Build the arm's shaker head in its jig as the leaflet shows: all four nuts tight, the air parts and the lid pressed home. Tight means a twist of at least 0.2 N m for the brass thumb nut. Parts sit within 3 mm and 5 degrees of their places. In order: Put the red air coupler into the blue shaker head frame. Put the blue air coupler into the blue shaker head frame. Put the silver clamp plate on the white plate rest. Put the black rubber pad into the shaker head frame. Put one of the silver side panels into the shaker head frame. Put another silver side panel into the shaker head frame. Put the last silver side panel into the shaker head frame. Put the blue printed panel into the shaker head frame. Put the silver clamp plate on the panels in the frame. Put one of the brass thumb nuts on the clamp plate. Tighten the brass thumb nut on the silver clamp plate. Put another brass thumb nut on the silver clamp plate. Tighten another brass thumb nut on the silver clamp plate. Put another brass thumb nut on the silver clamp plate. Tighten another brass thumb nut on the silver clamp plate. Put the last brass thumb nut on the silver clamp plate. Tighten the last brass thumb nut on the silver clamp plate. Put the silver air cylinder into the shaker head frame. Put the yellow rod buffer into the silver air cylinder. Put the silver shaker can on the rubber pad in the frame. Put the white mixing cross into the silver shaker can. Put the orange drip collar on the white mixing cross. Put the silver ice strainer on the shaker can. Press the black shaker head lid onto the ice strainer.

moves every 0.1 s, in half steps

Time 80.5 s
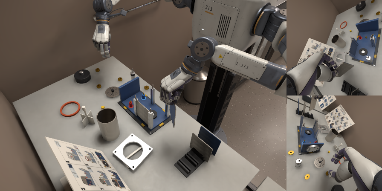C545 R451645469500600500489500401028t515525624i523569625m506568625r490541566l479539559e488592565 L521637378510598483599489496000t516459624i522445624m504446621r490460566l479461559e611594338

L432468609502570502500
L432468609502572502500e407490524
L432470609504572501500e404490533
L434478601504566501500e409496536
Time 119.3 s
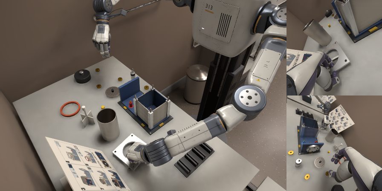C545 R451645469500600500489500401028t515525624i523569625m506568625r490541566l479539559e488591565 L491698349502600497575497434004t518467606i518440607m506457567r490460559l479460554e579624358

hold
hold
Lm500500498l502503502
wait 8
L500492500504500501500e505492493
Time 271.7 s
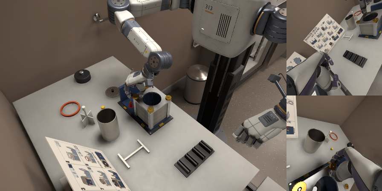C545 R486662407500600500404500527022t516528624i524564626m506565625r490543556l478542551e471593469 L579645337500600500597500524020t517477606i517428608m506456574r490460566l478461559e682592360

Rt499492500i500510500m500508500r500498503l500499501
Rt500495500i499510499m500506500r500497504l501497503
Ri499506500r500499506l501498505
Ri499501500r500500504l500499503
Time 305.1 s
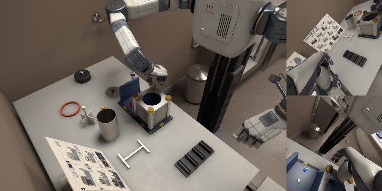C545 R509661424500600500583500556035t508522624i524572625m507572625r490540566l479539560e467602483 L579645337500600500597500524020t517477606i517428608m506456574r490460566l478461559e682592360

R471502499t509494501
R485500496
Rt502501500
Rt500502500
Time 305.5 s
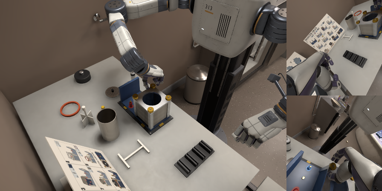C545 R506662424500600500583500556037t516520624i524572625m507572625r490540566l479539560e467602483 L578645337500600500597500524020t517477606i517428608m506456574r490460566l478461559e682592360

hold
hold
Rt500505500i500496500m500495500
R500502500
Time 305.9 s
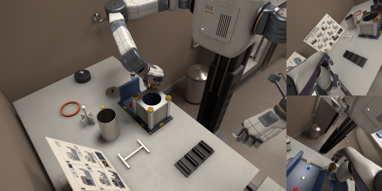C545 R506662424500600500583500556032t515523624i524570625m507570625r490540566l479539560e467602483 L578645337500600500597500524020t517477606i517428608m506456574r490460566l478461559e682592360

Rt500505500m500495500
Rt500504500i500496500m500495500
Rt499504500m500495500
Rt499504500i500496500m500495500
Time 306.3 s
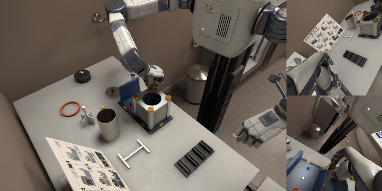C545 R506662424500600500583500556023t515528624i524566625m507565625r490540566l479539560e467602483 L579645337500600500597500524020t517477606i517428608m506456574r490460566l478461559e682592360

R500500500t500499500i500496500m499500500
Rt500499500m500501500
hold
Rt500506499i500499500m500496499
Rt501510498i499498499m500494498r500500497l500500497
Rt500507499m500496499
hold
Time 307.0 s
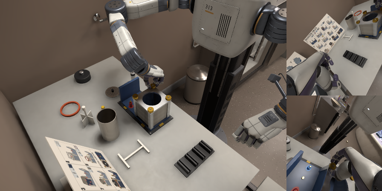C545 R506662424500600500583500556020t515529624i523564625m506564625r490540564l479540557e467602483 L579645337500600500597500524020t517477606i517428608m506456574r490460566l478461559e682592360

Rt500507498i500497499m500495498r500500497l500500498
R500500500500522500500t500508498l500500498e495494517
R500500500500560500500r500500497l501501498
R500500500500592500500r500500497l501501498
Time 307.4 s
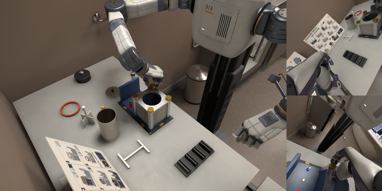C545 R506662424500600500591500541019t515529624i524563625m507564625r491540561l479540555e466601487 L579646337500600500597500524020t517477606i517428608m506456574r490460566l478461559e682592360

R500500500500604500500l500501498e486500594
R500500500498604500500t502509498r499501497l500500498
R500500500498604500500t502510497i499496499m499494498l500500498e494486596
R500500500498602500500t502511497l500501498
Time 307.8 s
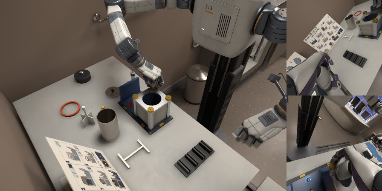C545 R506662424499600500598501479019t514530624i524563625m507564625r490541558l479541553e464601505 L578645337500600500597500524020t517477606i517428608m506456574r490460566l478461559e682592360

R500500500498600498500r500501499
R500498500498594498500i499495499
R500498500500588498500r500502499e504476546
R502500498500580500500e505496528
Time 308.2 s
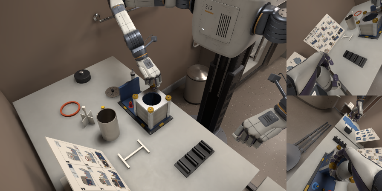C545 R506662424500600500557500418018t514530624i524564625m506564625r490542556l478542551e464597518 L579645337500600500597500524020t517477606i517428608m506456574r490460566l478461559e682592360

R502500498500580500500e507536527
R502500500500584500500e512576520
R498498498498578500500e514582508
R498498498498550500500t506511497i499497499
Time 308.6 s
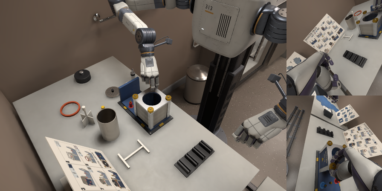C545 R506662424500600500507500400018t511530624i524562625m506564625r490543556l478542551e466608522 L579645337500600500597500524020t517477606i517428608m506456574r490460566l478461559e682592360

hold
hold
hold
Rt506510498m500496499
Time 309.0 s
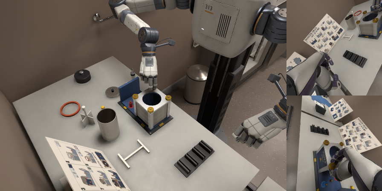C545 R506662424500600499498499400018t513530624i524564625m506562625r490543556l478542551e467610522 L578645337500600500597500524020t517477606i517428608m506456574r490460566l478461559e682592360

Rt502505499i500498499m500499499
Rt499500500i500501500m500501500
Rt500497500i500503500m500503500
Rt500496500i500505500m500505500
Rt502493500i500507500m500509500r500498502l500499502
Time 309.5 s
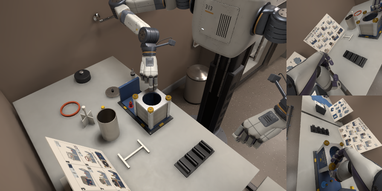C545 R506662424500600499498499400026t512526624i524568625m506566625r490543556l478542551e467610522 L579645337500600500597500524020t517477606i517428608m506456574r490460566l478461559e682592360

Rt502494500r500497504l500499503
Rt502496500r500498506l501497504
Rl501499505
Rt501500500l500500503
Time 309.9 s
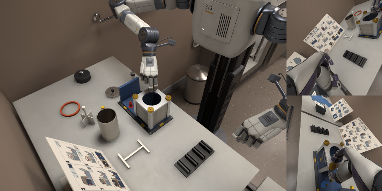C545 R506662424500600500498500400036t514521624i524572625m506573625r490540562l479539556e467610522 L579645337500600500597500524020t517477606i517428608m506456574r490460566l478461559e682592360

Rr500500502l500500503
R500498500r500500502
R500494500r500500502
R500492500500476500500r500500502l500500501
R500496500502442500500r500500502
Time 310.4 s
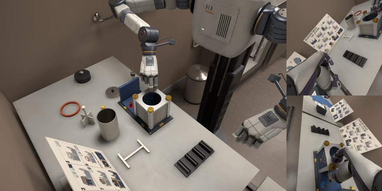C545 R506661424500600500504500400036t515521624i524572625m506573625r490540565l478539559e467609522 L579645337500600500597500524020t517477606i517428608m506456574r490460566l478461559e682592360

R498498500502420500500e493466497
R498500500500414500500
R498500498500412500500
R500500498500406498500
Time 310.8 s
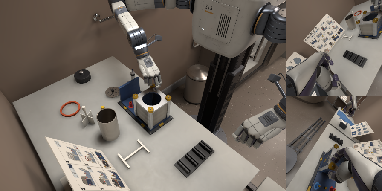C545 R506661424499600500551501414036t515521624i524572625m506573625r490540566l478539559e465604519 L579645337500600500597500524020t517477606i517428608m506456574r490460566l478461559e682592360

R500498498500410498500
R502498500500442498500
R502500500
R500500502500496500500
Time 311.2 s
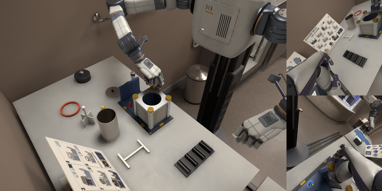C545 R506660424500600500586500449036t515521624i524572625m506573625r490540566l478539559e465606512 L578645337500600500597500524020t517477606i517428608m506456574r490460566l478461559e682592360

hold
Rt500501500m500499500
R500504498t500505500i500496500m500495500
R500510498
